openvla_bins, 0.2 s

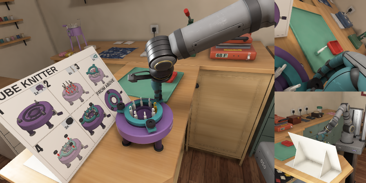R 73 16 548, 11 85 52, 10 -53 84, 18, tips 16 24 104, 17 54 105, 5 54 105. Base. Camera 425, -11 -85 -52

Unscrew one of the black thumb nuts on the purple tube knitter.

128 128 128 128 128 128 9 128 128 128 128 128 128 128 128 128 128 128 128
